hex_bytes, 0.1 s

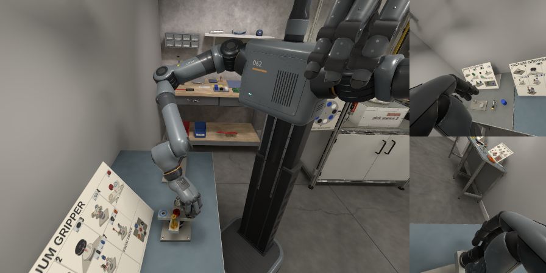R -31 587 477, -1 100 0, 76 1 -65, 29, tips 17 24 124, 26 70 124, 6 70 124, -13 41 67. L 178 41 262, 0 100 0, 74 0 67, 96, tips 17 13 122, 29 -106 123, 6 -107 125, -18 -107 121. Base. Camera 700, 2 51 86, 100 -4 0

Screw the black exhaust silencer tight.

7F87FD8067EC7F7560B1A800800800800800800800800800800800800800800800800800800000800800800800800800800800800800800800800800800
